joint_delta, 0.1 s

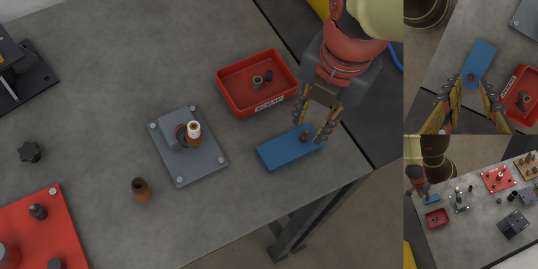R joints 1 27 29 80 1 44 -140, 667 -11 85, 0 1 -100, 67 75 1, 31. Torso joints 256. Camera 366 206 714, 43 -5 -90, -14 -99 -1

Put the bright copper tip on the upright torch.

R499500502501499496502500
